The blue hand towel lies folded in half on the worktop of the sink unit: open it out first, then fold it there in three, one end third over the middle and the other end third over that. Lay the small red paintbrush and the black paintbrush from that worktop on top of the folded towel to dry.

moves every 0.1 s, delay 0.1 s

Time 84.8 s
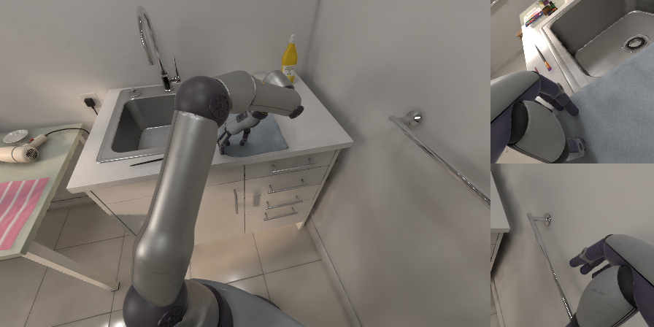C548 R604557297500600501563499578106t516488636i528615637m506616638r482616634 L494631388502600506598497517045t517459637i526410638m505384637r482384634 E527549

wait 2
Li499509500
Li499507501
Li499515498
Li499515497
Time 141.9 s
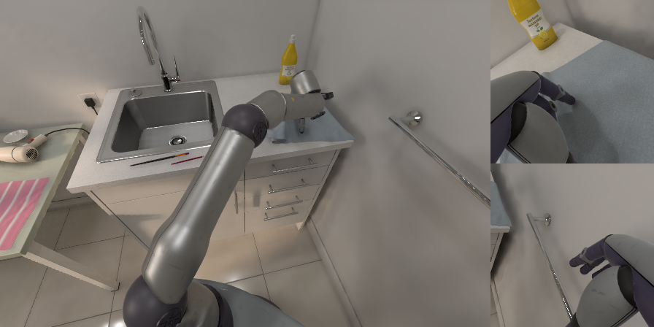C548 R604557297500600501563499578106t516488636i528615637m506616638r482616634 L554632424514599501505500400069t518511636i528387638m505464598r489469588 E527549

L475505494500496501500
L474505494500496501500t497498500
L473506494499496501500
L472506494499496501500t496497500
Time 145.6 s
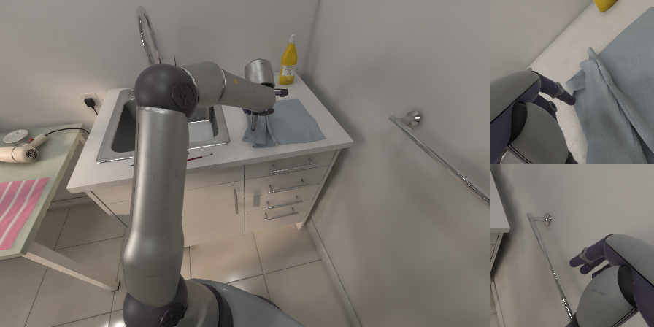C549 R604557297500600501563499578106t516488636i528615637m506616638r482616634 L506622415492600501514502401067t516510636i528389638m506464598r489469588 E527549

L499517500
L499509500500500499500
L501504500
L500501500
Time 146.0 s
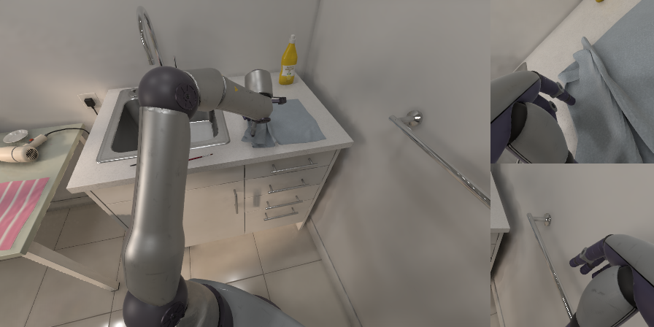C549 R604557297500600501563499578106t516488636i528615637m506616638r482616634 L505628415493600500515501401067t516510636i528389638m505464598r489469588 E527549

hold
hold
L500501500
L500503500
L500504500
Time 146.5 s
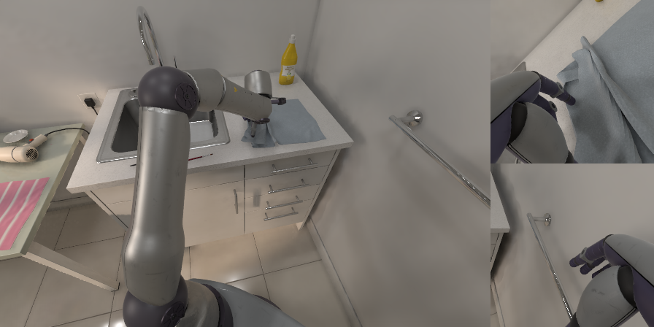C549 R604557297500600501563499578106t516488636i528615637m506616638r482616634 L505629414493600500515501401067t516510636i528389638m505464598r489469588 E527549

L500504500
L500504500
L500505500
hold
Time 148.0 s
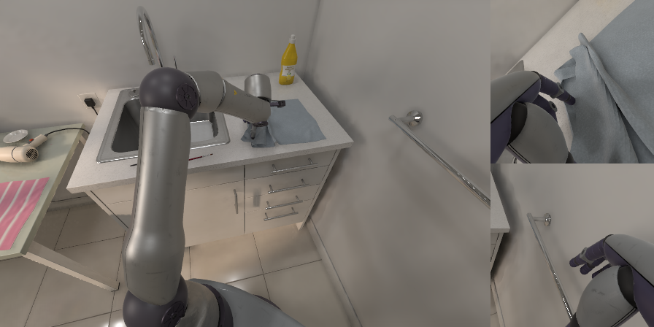C549 R604557297500600501563499578106t516488636i528615637m506616638r482616634 L505631415493600500515501401068t516510636i528388638m506464598r489469588 E527549

L500504500
Lt502498501i500502501
L498504499t502498500i500503501
L496504498500499500500t502497500i500504501
L491505498500498501500t502497500
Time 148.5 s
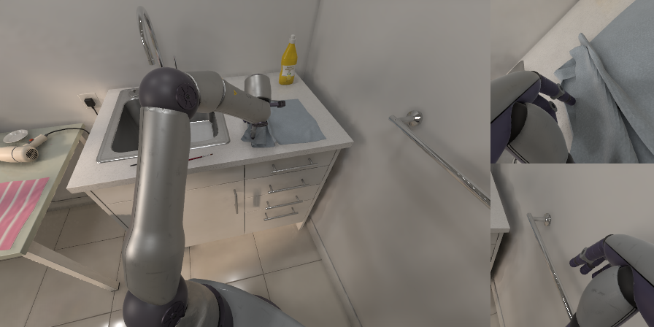C548 R604557297500600501563499578106t516488636i528615637m505616638r482616634 L505631415493600501515502401068t516511636i528389638m505464598r489469588 E527549

L487505497499497501500t501496501
L485505496499496500500t500495501i500503501
L484505496499496500500t499496501i500503501
L484505496499496501500t498497500i500504501
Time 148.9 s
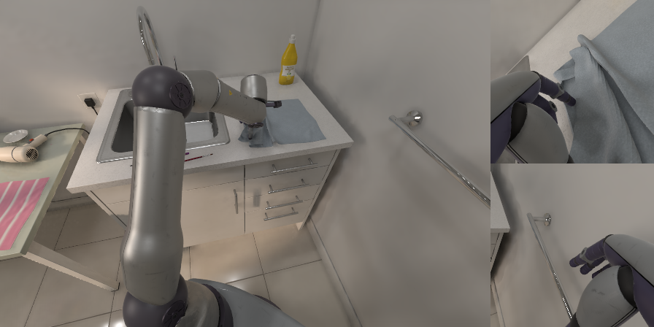C548 R604557297500600501563499578106t516488636i528615637m506616638r482616634 L501631414493600501519502402065t519509636i528390638m506464598r489469588 E527549

L485505496500496501500
L488505496t497498500
L491505497499498501500i500503501
L495505498
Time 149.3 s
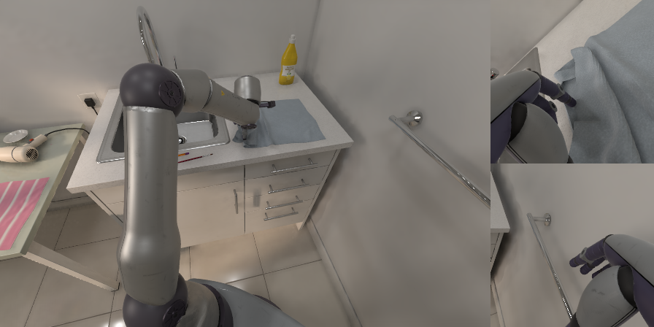C548 R604557297500600501563499578106t516488636i528615637m506616638r482616634 L495631412493600501524502403062t518507636i528392639m505464598r489469588 E527549

L497505499
hold
Li500502500
Li500501500
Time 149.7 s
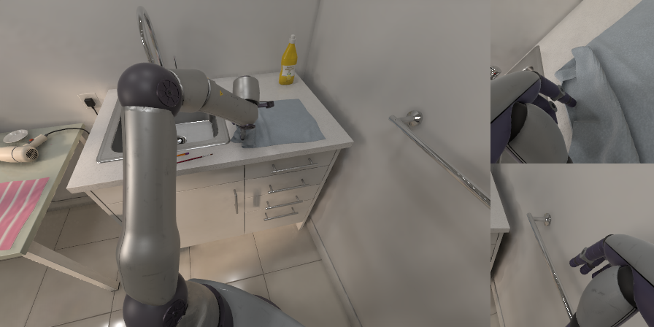C548 R604557297500600501563499578106t516488636i528615637m506616638r482616634 L494631412493600501524502403062t517506636i528392639m506464598r489469588 E527549

hold
Li500501500
hold
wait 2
L499495500i500502501
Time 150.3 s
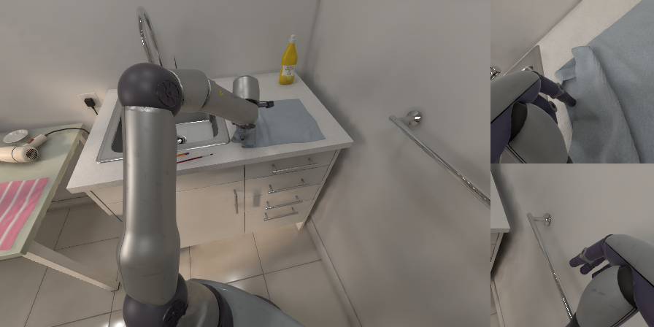C548 R604557297500600501563499578106t516488636i528615637m506616638r482616634 L494631412493600500525502403062t517506636i528391639m506464598r489469588 E527549

L499490499i500503501
L500486499t500501501i500500501
L500485500t500503500i500496499
L500490500t500504500
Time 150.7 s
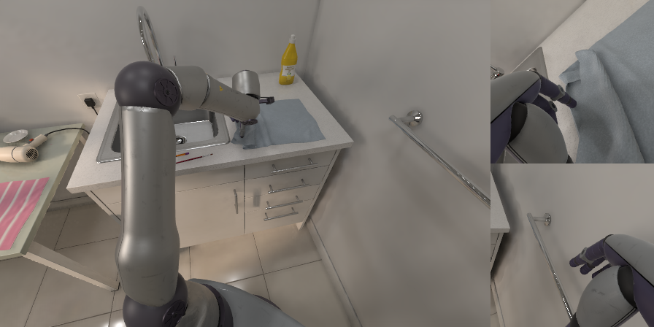C549 R604557297500600501563499578106t516488636i528615637m506616638r482616634 L494627412493600500525502403062t516507636i528393639m506464598r489469588 E527549

L500497500i500497499
hold
hold
L500499502500502499500t501495501i500501500
L500498505501506499500t500489501i499507500
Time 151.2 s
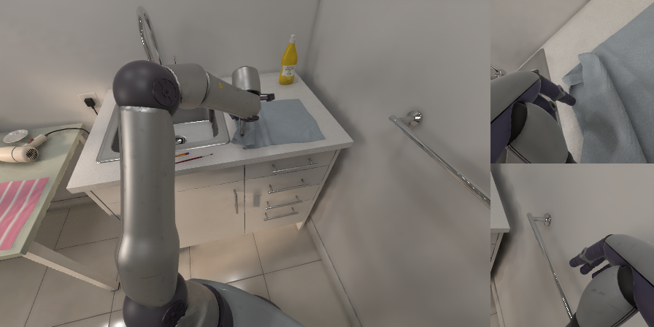C549 R604557297500600501563499578106t516488636i528615637m505616638r482616634 L494625412492600500525502403067t516510636i528389638m505464598r489469588 E527549

L498498509502510499500t500486501i499510500
L498497512503514498500t500489500i499510500
L498496514503516498500t500491499i499509499
L498496514503517498500t500491499i499510499
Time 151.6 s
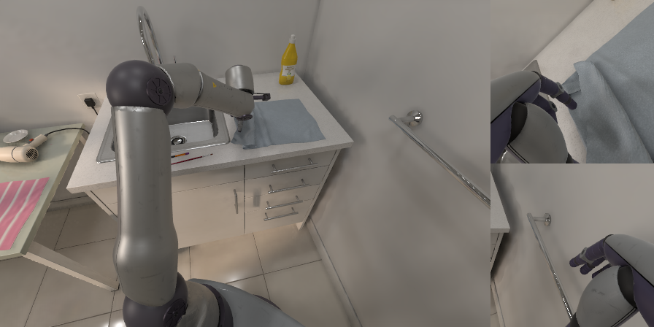C549 R604557297500600501563499578106t516488636i528615637m506616638r482616634 L493624415495600503510504401049t516496637i527399639m506464598r489469588 E527549

L498497515503518497500t500489500i499510500
L498497515504517497500t500489500i499512500
L498497515504517497500t500489500i499512500
L498496515503517497500t500491500i499512500
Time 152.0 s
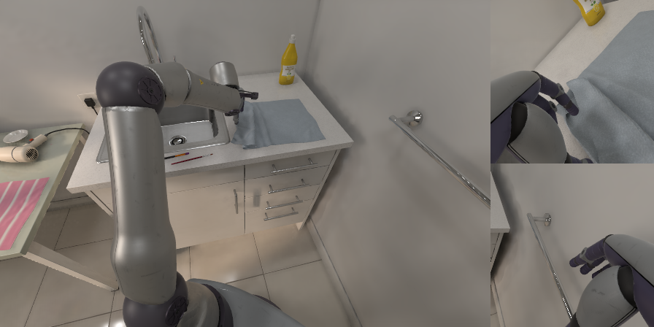C549 R604557297500600501563499578106t516488636i528615637m506616638r482616634 L493623422499600509484508402030t516484637i526411638m506464598r489469588 E527549

L498496514503516498500t500492500i499512500
L497496513503515499500t500492500i499512500
L497499514503514499500t500491500i499513500
L500502516503513498500t500490500i499508500
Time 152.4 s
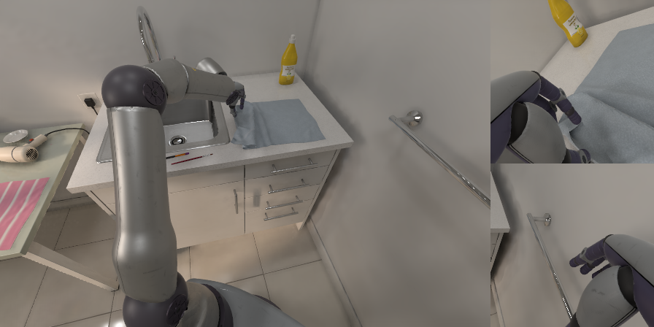C549 R604557297500600501563499578106t516488636i528615637m505616638r482616634 L492621428505599512461513409012t516474637i524427638m505464598r489469588 E527549

L501503515502511499500t500489500i499506500
L502504512501507499500t501497499i500505498
L501504508t502486495i499518493m500502496r500501496
L500502503500501500500t500499500i500501500m500501500r500499500
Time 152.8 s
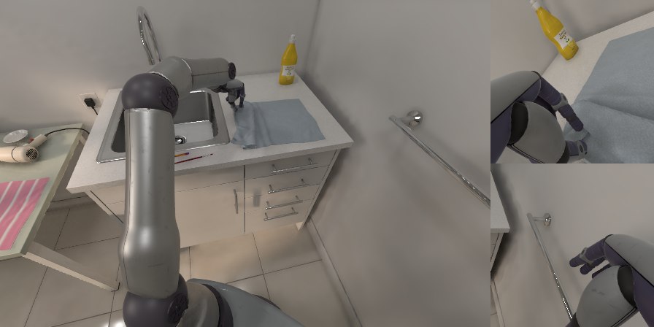C549 R604557297500600501563499578106t516488636i528615637m506616638r482616634 L492622435509599514448517416000t517463637i524436638m506463599r489469588 E527549

Lt500488497i499508497m500501498r500500498
L500500500t502479492i499516492m500502495r500501495
Lt499502501i501494502m500500501r500500502
L500503500t499498500i500499501m500500501r500500502
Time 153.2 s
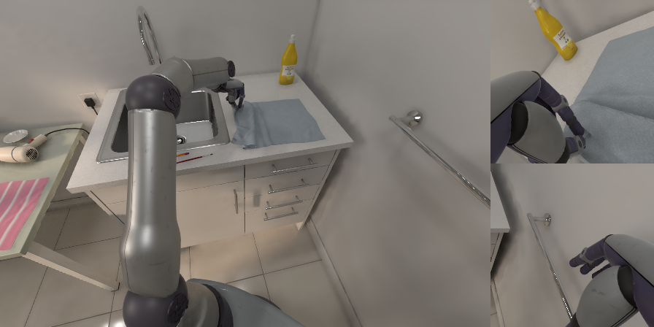C549 R604557297500600501563499578106t516488636i528615637m506616638r482616634 L492623436509599514447517417000t518458635i523445635m505464597r489469586 E527549

L499506500t499504502i501492503m500500502r500499504
L498511500
L498515500501501500500
L499514500r500500501
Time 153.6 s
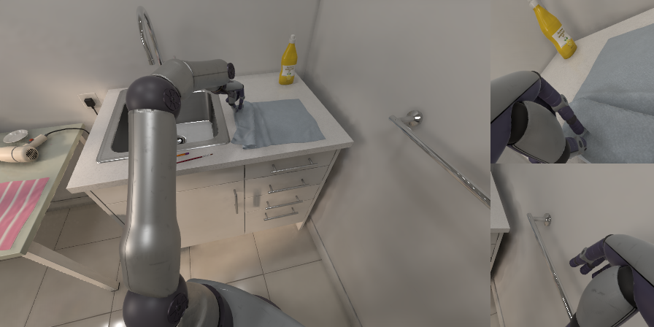C549 R604557297500600501563499578106t516488636i528615637m506616638r482616634 L492625436509599514447517417000t518461637i523439637m505464598r489469588 E527549

L499510500500500500500
L499505500
hold
L500500500
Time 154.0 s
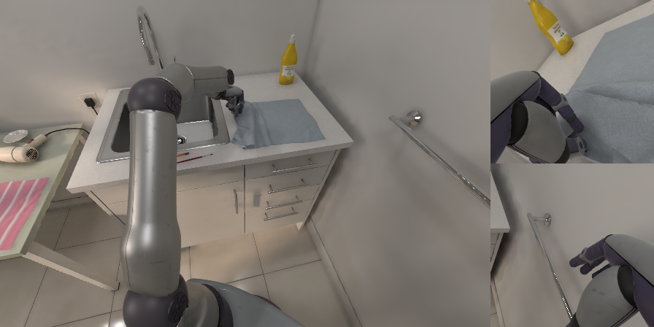C549 R604557297500600501563499578106t516488636i528615637m506616638r482616634 L492630436510598515446518417000t518461637i523438638m506464598r489469588 E527549

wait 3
L500501500
L500502500
L500503500
hold
L500502500t498500499
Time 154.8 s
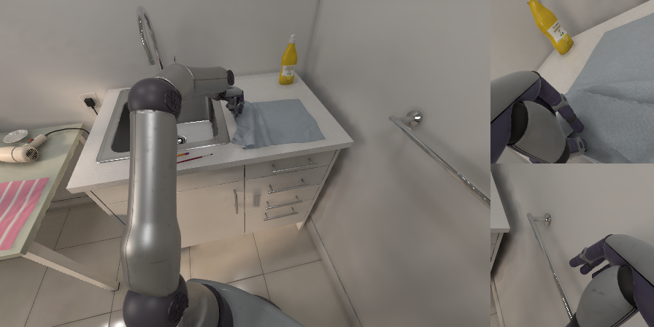C549 R604557297500600501563499578106t516488636i528615637m506616638r482616634 L492630436510598515447518417000t518461637i523438638m506464598r489469588 E527549

hold
L500502500t498500500
Lt498500500
hold
Lt497500500
Li500493500
hold
Li501484503
Li501484502
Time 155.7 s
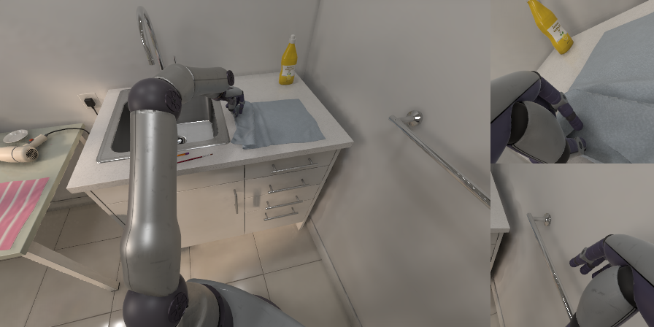C549 R604557297500600501563499578106t516488636i528615637m505616638r482616634 L492631436510598515447518417000t517460636i524433638m505464598r489469588 E527549

Li501484502
Li502484500
Li502484500
Li502484499
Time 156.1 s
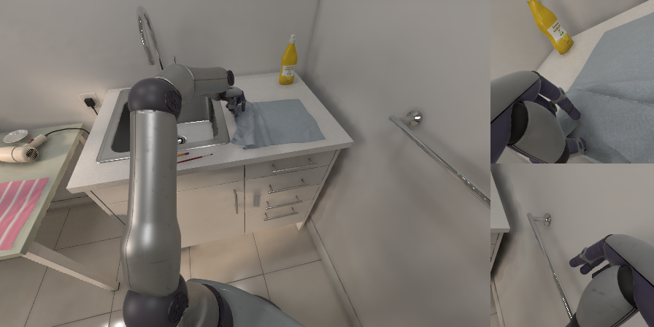C549 R604557297500600501563499578106t516488636i528615637m505616638r482616634 L492631436510598515447518417004t517460636i525416640m506464598r489469588 E527549

Li502484498
Li502484497
Li502484496
Li502484495
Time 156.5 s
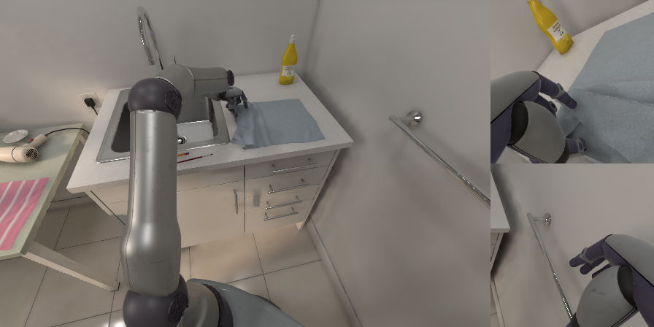C549 R604557297500600501563499578106t516488636i528615637m506616638r482616634 L491631436510598515447518417015t517460636i528392639m506464598r489469588 E527549

Li502485494
L500498500i502487494
L500493500i501489494
L500486500i501489493
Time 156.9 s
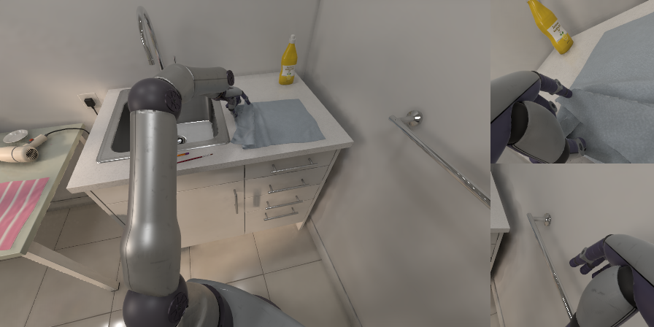C549 R604557297500600501563499578106t516488636i528615637m505616638r482616634 L491630436510598515446517417025t517460636i530373632m505464598r489469588 E527549

L500479500t498500500i501489493
L500478500i501488492
L501482500i501491493
L501489500
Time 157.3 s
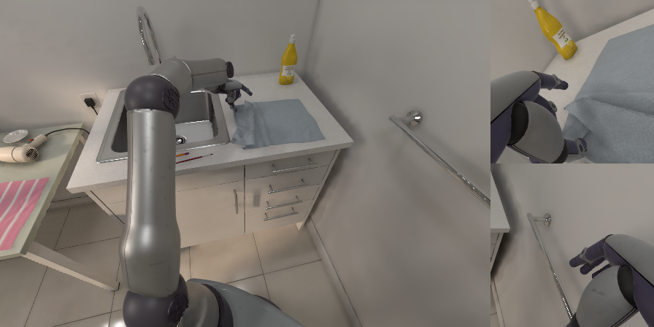C549 R604557297500600501563499578106t516488636i528615637m505616638r482616634 L491623436510598515447518417033t517461637i531359623m505464599r489469588 E527549

hold
hold
hold
Lt502501501i500499499m500499501
Lt526488497i500496497m500488519r500497508
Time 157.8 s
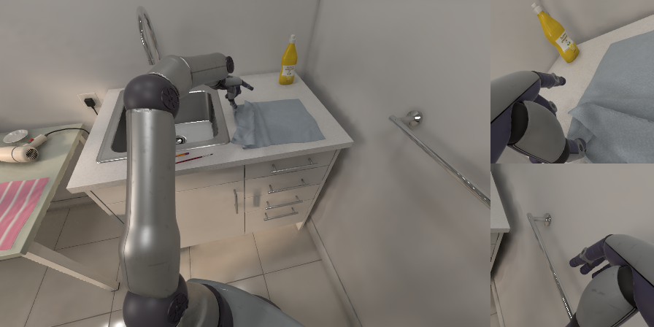C549 R604557297500600501563499578106t516488636i528615637m506616638r482616634 L492620436510598515447518417035t517461637i532354619m506464599r489469588 E527549

Lt547470484i501492492m500444542r498472537
Lt550452467i501488487m500399532r493416544
Lt527444455m500389498r490386516
Lt499450456m500425478r491401483
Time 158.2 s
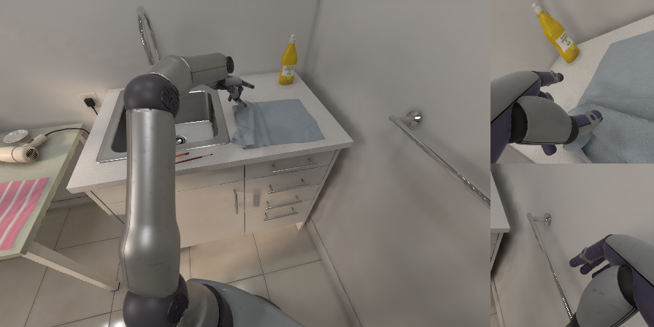C549 R604557297500600501563499578106t516488636i528615637m506616638r482616634 L492620436510598515447518417039t562435624i533346611m506413641r487441626 E527549

Lt490470474i500499498
Lt493489490i500502502m500493495
Lt497504506i499509510m500524516r501505504
Lt493513515i498516516m500583520r505553526
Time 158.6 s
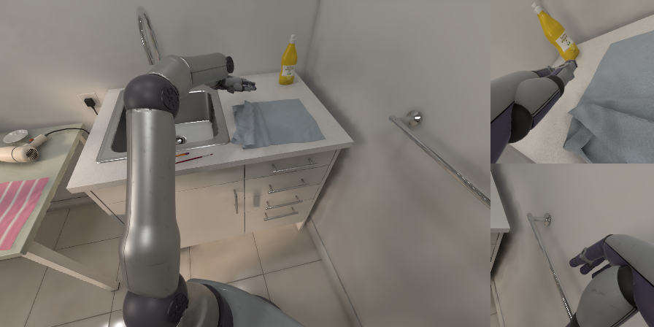C549 R604557297500600501563499578106t516488636i528615637m505616638r482616634 L492620436510598515447518417031t565387582i533342606m506338619r478343610 E527549

Lt483520519i497528522m500621484r510609508
Lt475521517i498521515m500603450r510617464
Lt479513507i498513508m500555444r506579446
Lt487506502i499509505m500515468r502529457
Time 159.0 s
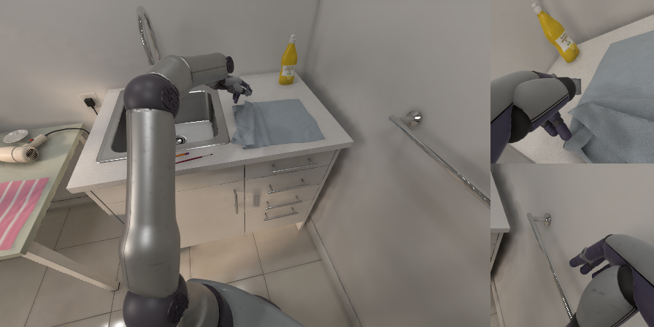C549 R604557297500600501563499578106t516488636i528615637m505616638r482616634 L492620436510598515447518417000t548406602i530367628m505457616r488446623 E527549

Lt497502499m500503489r500505487
Lt500503501m500501496r500501492
L499500500499499500500t501503500
L499500500498497501500m500500499
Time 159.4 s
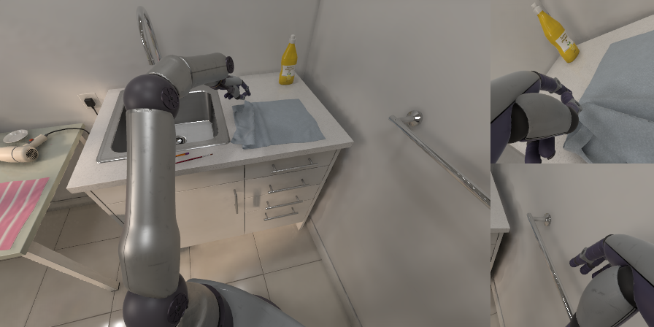C549 R604557297500600501563499578106t516488636i528615637m506616638r482616634 L492620436510598515447518417000t536412604i529376633m506472584r489475582 E527549

L499501499496494502500t499500500
L498501498494491502500t499500500
L496502498493488503500
L497502498492487503500
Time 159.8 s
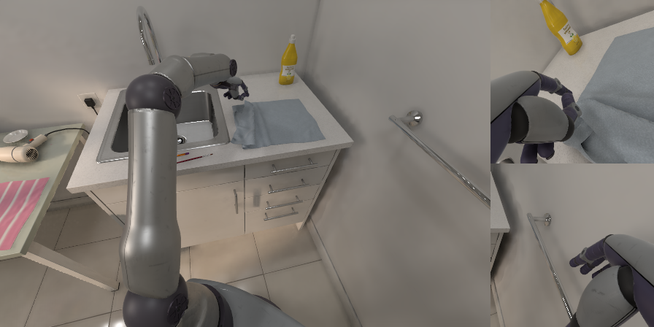C549 R604557297500600501563499578106t516488636i528615637m506616638r482616634 L491620435507599511452513413000t536414604i529376633m506472583r489475577 E527549

L497502498492487503500
L496501499492487504500
L496504499493488504500
L497507499494490503500
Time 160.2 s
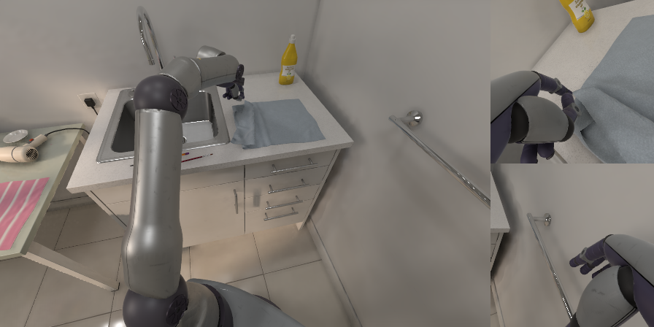C549 R604557297500600501563499578106t516488636i528615637m505616638r482616634 L489621434501600498472499404000t536414604i529376633m505472583r489475577 E527549

L498511500496493502500
L499515501498497501500
L499516502
L500513502
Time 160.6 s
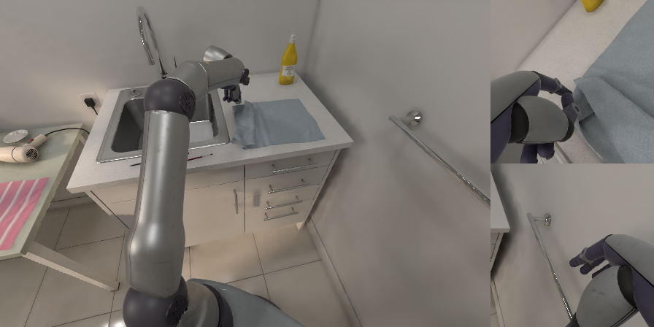C549 R604557297500600501563499578106t516488636i528615637m505616638r482616634 L488625433499600492483492402000t536414604i529376633m506472583r489475577 E527549

L500507501500500500500
hold
hold
hold
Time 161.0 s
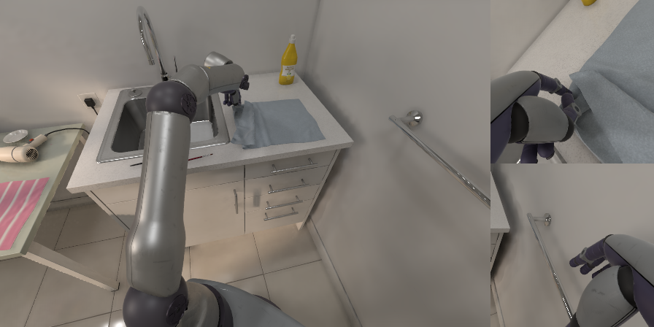C549 R604557297500600501563499578106t516488636i528615637m506616638r482616634 L487629434498600492483491402000t536414604i529376633m505472583r489475577 E527549

hold
L500501500
L500503500
L500505500
L500505500
L500505500500499500500
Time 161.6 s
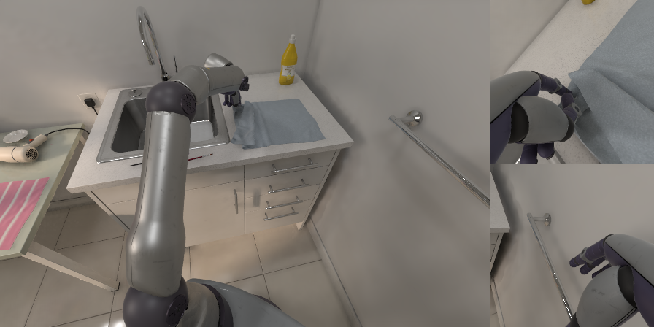C549 R604557297500600501563499578106t516488636i528615637m506616638r482616634 L488630434498600492483491402000t536414604i529376633m506472583r489475577 E527549

L500505500
L500505500
L500500500
hold
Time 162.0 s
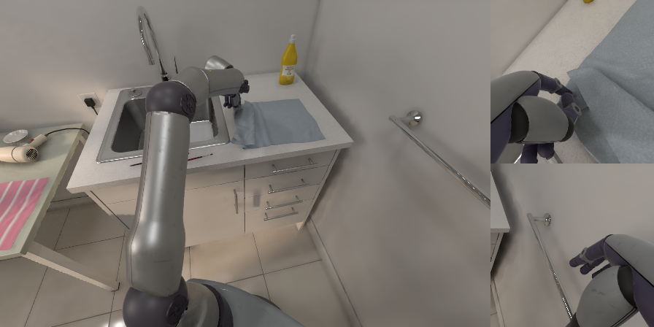C549 R604557297500600501563499578106t516488636i528615637m505616638r482616634 L488632434499600492484492402000t536414604i529376633m506472583r489475577 E527549

hold
L500500500
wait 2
L501500500
L503499500500501500500
L508499501501501500500
